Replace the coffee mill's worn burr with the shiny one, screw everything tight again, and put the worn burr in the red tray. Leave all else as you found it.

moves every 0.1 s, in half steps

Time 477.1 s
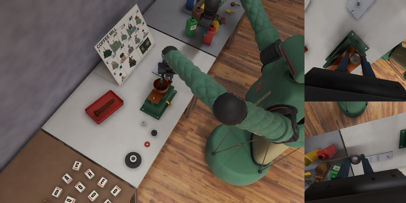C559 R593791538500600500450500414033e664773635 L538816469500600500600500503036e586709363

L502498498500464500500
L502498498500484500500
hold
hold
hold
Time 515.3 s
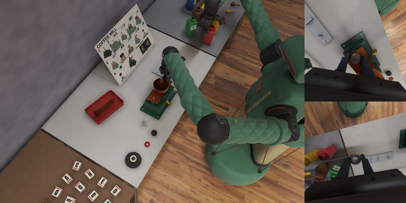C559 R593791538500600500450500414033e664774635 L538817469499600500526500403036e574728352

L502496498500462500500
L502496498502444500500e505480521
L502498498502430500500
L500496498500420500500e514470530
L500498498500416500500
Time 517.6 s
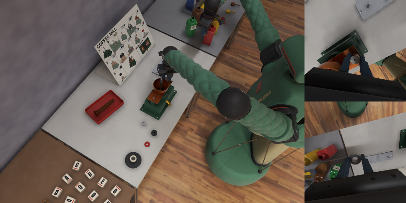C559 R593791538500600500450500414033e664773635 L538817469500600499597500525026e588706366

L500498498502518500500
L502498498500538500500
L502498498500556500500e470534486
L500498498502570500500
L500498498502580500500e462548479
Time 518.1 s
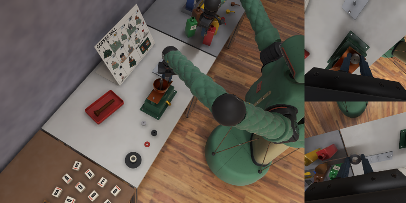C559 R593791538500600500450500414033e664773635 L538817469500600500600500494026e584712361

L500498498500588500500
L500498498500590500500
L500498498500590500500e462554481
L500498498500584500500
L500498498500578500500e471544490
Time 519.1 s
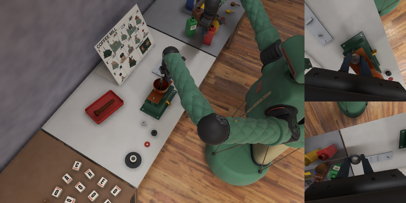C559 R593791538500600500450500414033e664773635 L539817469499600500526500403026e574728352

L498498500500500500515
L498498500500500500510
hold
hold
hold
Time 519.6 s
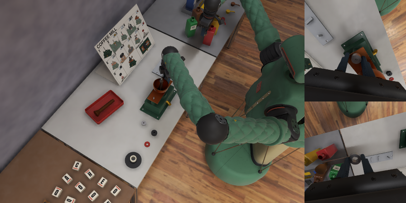C559 R593792538500600500450500414033e664773635 L538817470500600500526500403036e573729352

hold
hold
hold
L502498498500496500500e495502511
L502498496500482500500
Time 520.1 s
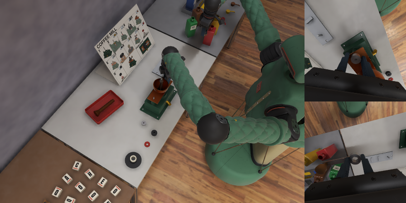C559 R593791538500600500450500414033e664773635 L538817470500600500527500404036e574728352

L502498496500464500500
L502498498502444500500e507480521
L502496498502428500500
L502496498500420500500e514470530
L501498496500414500500
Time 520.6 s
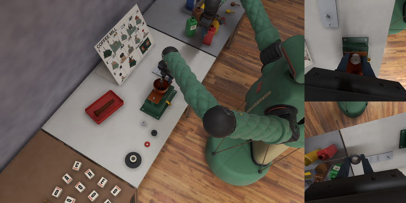C559 R593791538500600500450500414033e664773635 L538817469500600500578500437036e578721356

L500496498500410500500e519464537
L502496496500412500500
L502496498500416500500e519464539
L502496498500422502500
L502496498500436502500
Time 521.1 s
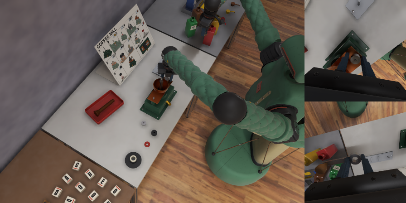C559 R593791538500600500450500414033e664773635 L538817469499600499600501509036e586709363

L502498498502452500500e510484530
L501498496502474500500
L502498498500492500500
hold
hold
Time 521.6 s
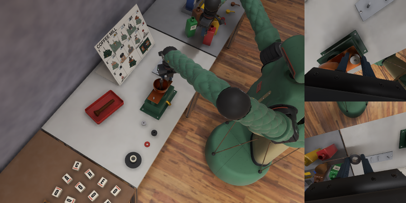C559 R593791538500600500450500414033e664773635 L538817469500600500597500526036e588706367

L501496496500500500464
hold
hold
hold
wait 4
L500498498500502502500
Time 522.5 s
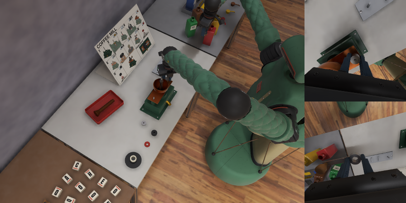C559 R593791538500600500450500414033e664773635 L538817469500600500597500526026e588706366

L500498498500510502500
L500498498500520502500
L500498498500530502500
L500498498500538502500
L500498498500544502500e475528493
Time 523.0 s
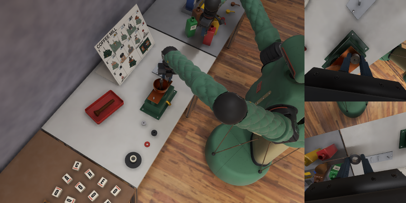C559 R593791538500600500450500414033e664773635 L538817469500600500600500501026e586709364

L500498498500548502500
L500498498502550500500
L500498498502548500500e475530493
L500498498502550500500
L500498498500550500500
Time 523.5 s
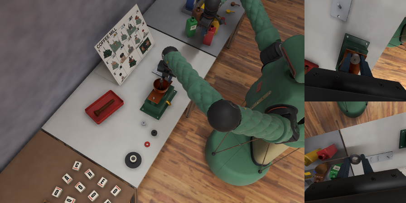C559 R593791538500600500450500414033e664773635 L538817469500600500590500457026e581715359

L500498498500548500500
L500498498500548500500e478530495
L500498498500550500500
L500496498500548500500
L500496498500550500500e476530497
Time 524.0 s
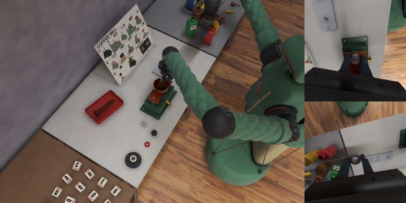C559 R593791538500600500450500414033e664773635 L538817469500600500563500423026e577722355

L500496498500550500500
L500496498500548500500
L500496498500542500500e482526500
L500496498500534500500
L500496498500526500500
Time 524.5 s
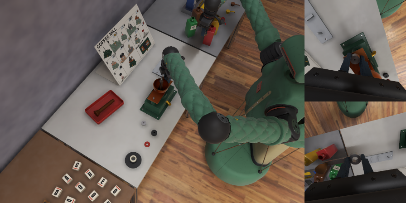C559 R593791538500600500450500414033e664773635 L538817469500600500532500405026e574727352

L500496500500516500500
hold
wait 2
L500496498500500500515
L500496498500500500510
hold
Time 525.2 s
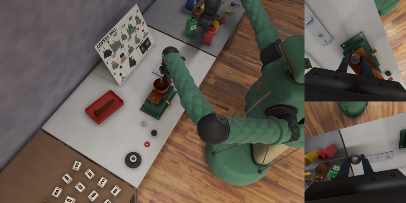C559 R593791538500600500450500414033e664773635 L538817469500600500526500403041e574728352

hold
L502498498
hold
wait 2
L502496498502490500500
L502496498502474500500e502492514
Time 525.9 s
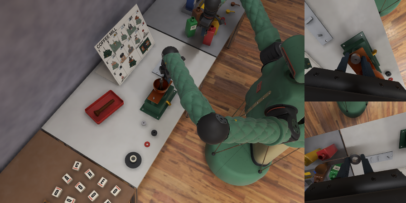C559 R593791538500600500450500414033e664773635 L538817469500600500527500404036e574728352

L502496498500454500500
L502496498500436500500
L501498496500424500500e511474526
L501498496500416500500
L502496498500412500500e518464535
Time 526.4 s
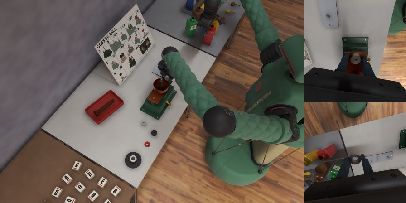C559 R593791538500600500450500414033e664773635 L538817469500600500578500438036e579720356

L502496498500412502500
L502496498500414502500e521464539
L502498498500420500500
L502498498502430500500e516472536
L502496496502444500500
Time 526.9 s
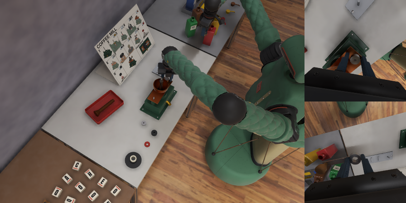C559 R593791538500600500450500414033e664773635 L538817469500600500600500508036e586709364

L502496496500462500500
L500498498500482500500
L500498498
hold
hold
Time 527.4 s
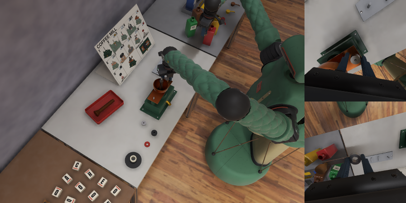C559 R593791538500600500450500414033e664773635 L538817469500600500597500526036e588706366

L504496499500500500464
Le494504515
L502498498
hold
hold
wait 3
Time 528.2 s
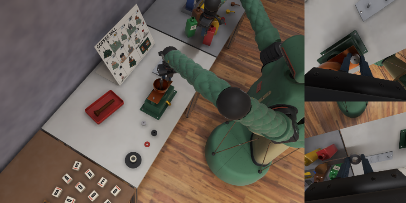C559 R593791538500600500450500414033e664773635 L538817469500600500597500526026e589706366

L502498498500506500500
L502498498500512500500
L502498498500520500500
L502498498500528500500
L502498498500532500500
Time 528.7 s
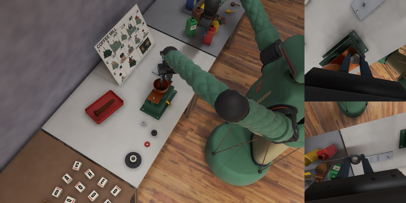C559 R593791538500600500450500414033e664773635 L538817469500600500599500516026e587708364

L502498498500536500500
L500498498500538500500e478524497
L500498498500538500500
L500498498500538500500
L500498498500538500500
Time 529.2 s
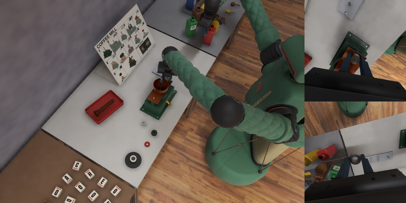C559 R593791538500600500450500414033e664773635 L538817469500600500598500480026e583712361

L500498498500536500500
L500498498502536500500
L500498498502532500500e482522498
L500498498500526500500
L500498498500518502500
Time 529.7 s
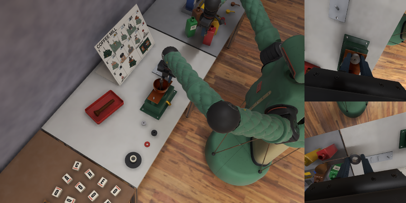C559 R593791538500600500450500414033e664773635 L538817469500600500589500454026e581716358

L500498498500510502500
hold
hold
L500498498500508500500
L500498498500512500500
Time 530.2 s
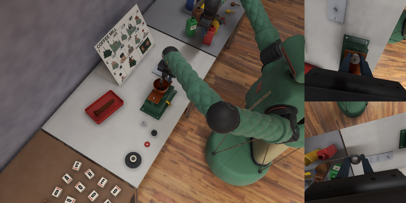C559 R593791538500600500450500414033e664773635 L538817469500600500587500450026e580717358

L500498498500514500500
L500498498500516500500
L500498498502518500500
L500498498502516500500
L498498498500514502500
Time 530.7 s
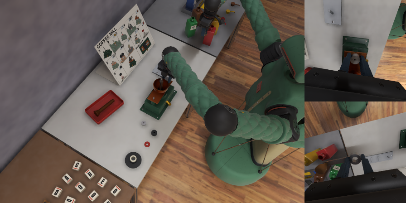C559 R593791538500600500450500414033e664773635 L538817469500600500580500440027e579719356

L500498498500512502500
hold
hold
L500498498500510500500
L500498498500518500500
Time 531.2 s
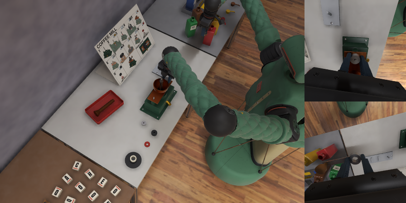C559 R593791538500600500450500414033e664773635 L538817469500600500576500435027e578720356

L500498498500524500500e485516504
L500498498500530500500
L500498498500534500500
L500498498502536500500
L500498500502536500500e484522502
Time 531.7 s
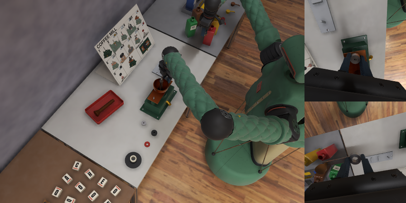C559 R593791538500600500450500414033e664773635 L538817469500600500557500418027e576724354

L500498500500536500500
L502498500500536502500
L500498500500534502500
L500498498502528500500
L500498500502522500500
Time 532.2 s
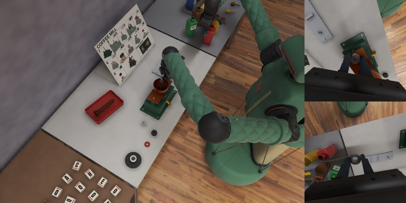C559 R593791538500600500450500414033e664773635 L538817469500600500531500405027e574727352

hold
L502498500500506500500
hold
hold
L502498500500500500514
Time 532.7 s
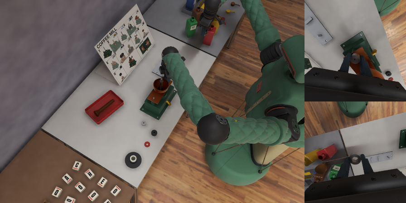C559 R593791538500600500450500414033e664773635 L538817469500600500526500403027e574728352

hold
hold
hold
L502496496
L502490496
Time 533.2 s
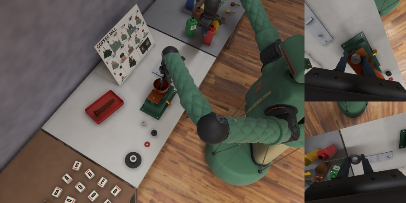C559 R593791538500600500450500414033e664773635 L538817470500600500526500403041e573728352

L502486496
L502482498
L502478498e501496508
L502474498
L502474498
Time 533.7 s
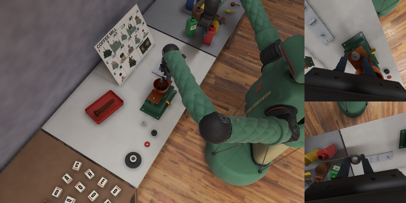C559 R593791538500600500450500414033e664773635 L538812469500600500526500403041e575726352

L500478498
L501484496
L502490496
hold
hold
hold
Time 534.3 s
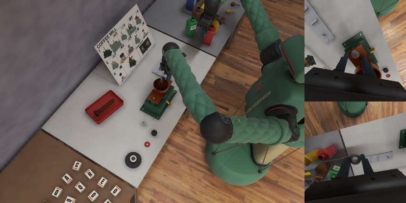C559 R593791538500600500450500414033e664773635 L538810469500600500526500403041e576725351

L502482498500504500505
L502462498500506500500
L502442498502508500500e505488505
L502430496502510500500
L501418496500512502500
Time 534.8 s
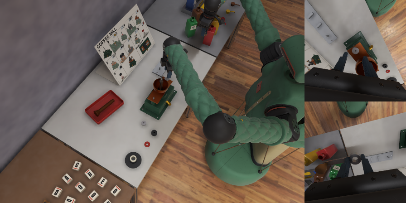C559 R593791538500600500450500414033e664773635 L538801469500600501521501402046e578722350

L499416494500516500500e507490507
L492426483500524500500
L484440470500530500500
L477464459500534500500
L476484455500534500500e489524478
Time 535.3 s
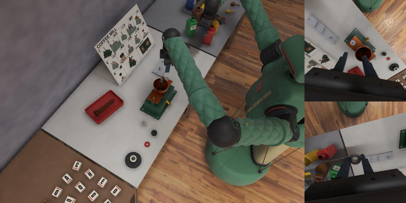C559 R593791538500600500450500414033e664773635 L535782464500600501497501400046e581722345

L474494452500536500500
L476494455500536500500
L476496453500534500500
L476498453498534500500e491528479
L476498453500534500500
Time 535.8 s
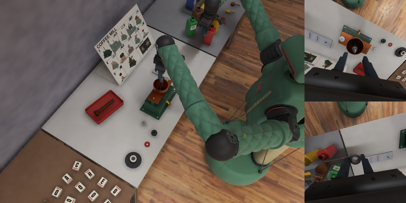C559 R593791538500600500450500414033e664773635 L528782452500600500465501406046e580729336

L476498451500536502500
L476502449500536502500
L476508451500536500500e493530479
L476512451500534500500
L478516451500534500500
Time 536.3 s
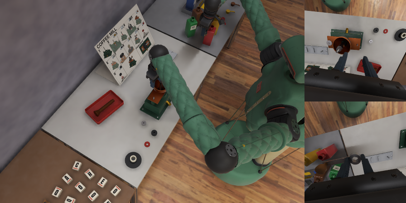C559 R593791538500600500450500414033e664774635 L521783439500600501436500423046e580736327

L476520451500534500500
L474524448498536500500e493534479
L476524449500534500500
L476526449500534502500
L476526449500536502500
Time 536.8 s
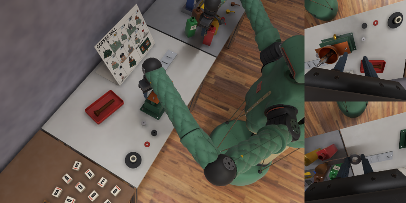C559 R593791538500600500450500414033e664774635 L514790426500600500415500448046e580745318

L476528449500536500500e496532481
L476540451500532500500
L479554457500528500500
L488570470500518500500
L494580485500510500500e487538494
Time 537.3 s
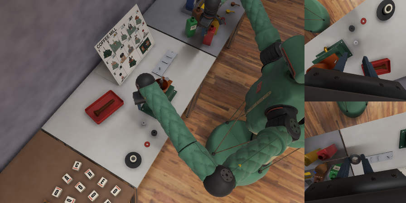C559 R593791538500600500450500414033e664774635 L508803415500600500404501473046e580755311

L499586496
L502584498
L502586498e483538504
L502584498
L502582498
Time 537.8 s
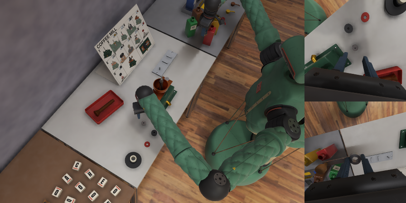C559 R593791538500600500450500414033e664774635 L507827414501600500403501475046e578764309

L502570496e485530506
L502556498
L502542498
L502522500
L502504498
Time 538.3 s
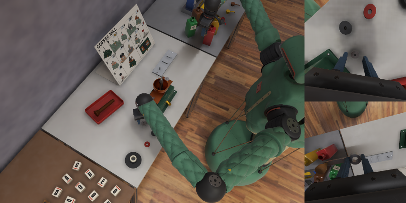C559 R593791538500600500450500414033e664774635 L507842414501600500403501475046e576769309

hold
hold
hold
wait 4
L502500498500500500494
L502506498
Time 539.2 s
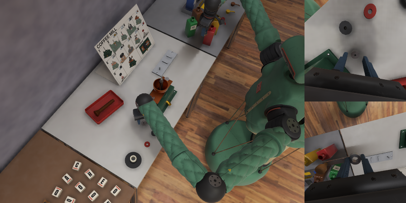C559 R593791538500600500450500414033e664774635 L507842414500600500403500475046e576770309

L502512498
L502516498
L500516498
L500514498
L502512498
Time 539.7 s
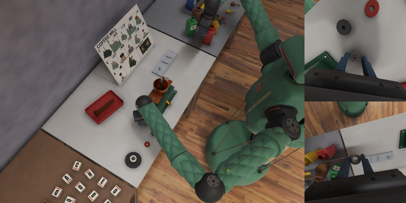C559 R593791538500600500450500414033e664774635 L507847414501600500403501475040e576772309

L502508498
L502502498
hold
hold
L502498498500500502460
hold
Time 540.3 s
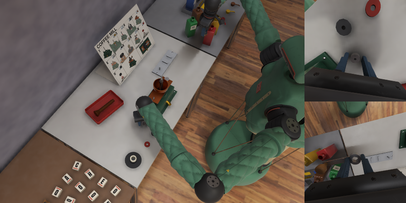C559 R593791538500600500450500414033e664774635 L508848414500600500403500475040e575772309

L502496498500500500500
L500496498
hold
hold
hold
hold
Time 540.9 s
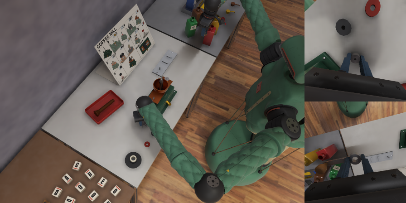C559 R593791538500600500450500414033e664774635 L507848414500600500403500475026e575772309

L502484498e495492509
L502470500
L504456501
L504448501
L504438502
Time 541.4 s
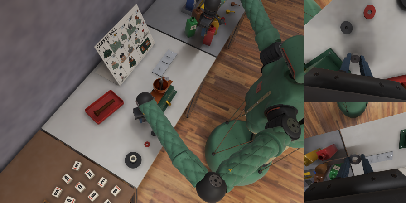C559 R593791538500600500450500414033e664774635 L508838415500600500403500475026e576769309

L505436505e498476514
L505434507
L505432507
L505434505e498476514
L506434503
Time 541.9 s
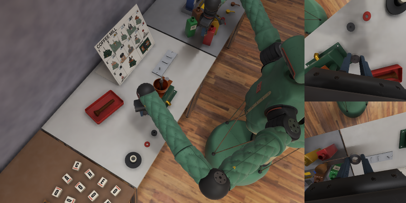C559 R593791538500600500450500414033e664774635 L509821417500600500403500475026e578762310

L505432505
L507436507
L512440516e495474522
L519450529
L525468542
